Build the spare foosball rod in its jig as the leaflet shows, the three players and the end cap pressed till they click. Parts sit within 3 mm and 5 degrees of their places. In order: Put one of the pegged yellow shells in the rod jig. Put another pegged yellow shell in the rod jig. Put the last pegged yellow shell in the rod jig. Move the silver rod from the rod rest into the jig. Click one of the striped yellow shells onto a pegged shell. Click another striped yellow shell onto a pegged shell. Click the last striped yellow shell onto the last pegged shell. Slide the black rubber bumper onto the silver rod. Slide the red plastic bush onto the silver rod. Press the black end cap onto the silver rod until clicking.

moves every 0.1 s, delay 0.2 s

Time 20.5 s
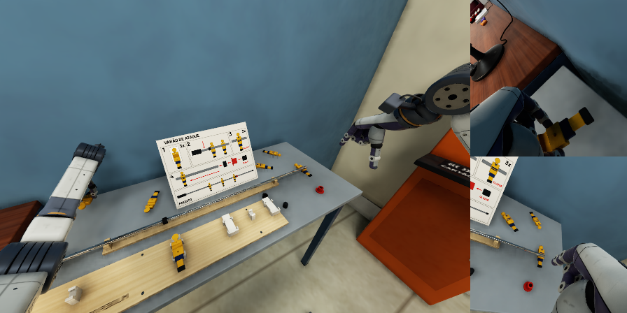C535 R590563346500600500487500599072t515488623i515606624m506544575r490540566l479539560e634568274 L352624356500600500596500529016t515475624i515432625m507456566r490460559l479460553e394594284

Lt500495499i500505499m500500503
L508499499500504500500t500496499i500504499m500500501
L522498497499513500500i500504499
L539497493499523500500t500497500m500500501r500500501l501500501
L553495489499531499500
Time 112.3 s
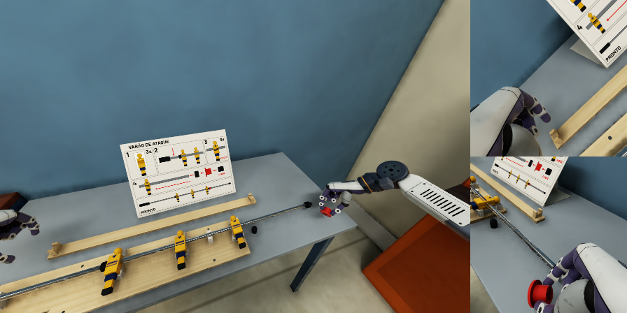C535 R588622341463586465431500573009t515530624i516564625m507545563r489543556l478541551e636580262 L369600299500600500514500401032t515486624i515421625m506457574r490459566l479461560e371593205

R512520533487527523500t500502500m500499504r500499503l501499503e485533508
R503521536493519517500t500505499i501496499r500499502e480535517
R496517532497509509500t500503499i501497499
R494509520i500497499m500500501r500500501l500500501
R496504509t500503500m500500502r500500502
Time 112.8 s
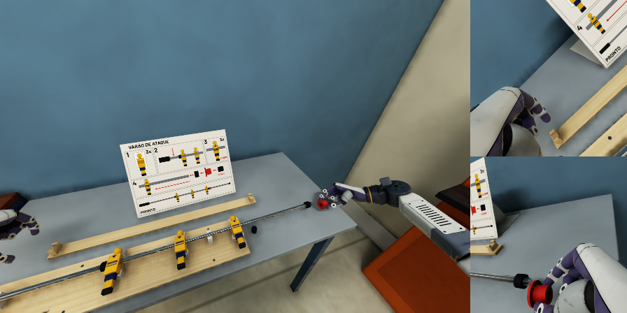C535 R592629353423557473467500594010t515529624i515564626m507544567r490542559l479540554e631592264 L369599299500600500514500401032t515486624i515421625m506457574r490459566l479461560e371593205

Rt500506499i500494499
Rt501508499i501493499m500501499r500500499
Rt501505499i501494499l501500499
Rt501503499i501496499
R499500500t500502499i500497499m500500501l501500500
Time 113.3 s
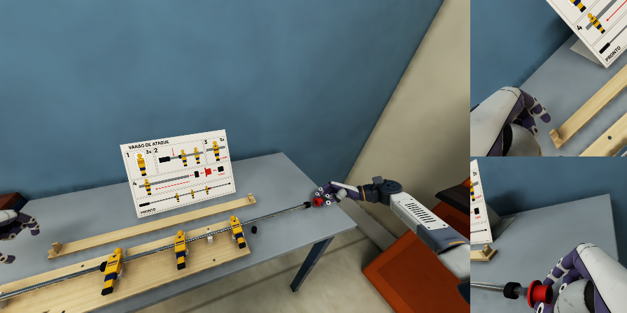C535 R591631359421555474469500595009t515530624i515564626m507544568r490541561l478540555e627595269 L369600299500600500514500401032t515486624i515421625m506457574r490459566l479461560e371593205

R493501498499502502500m499499502r500500501l500500501
R486502496498503505500t500502500i500498500m499499503r500499502l500499502
R484503495498503505500r500499503l500499502
R488502497m500500502l500500502
R492500498t500502500i500498499m500500502r500500502l500500502
R494500498
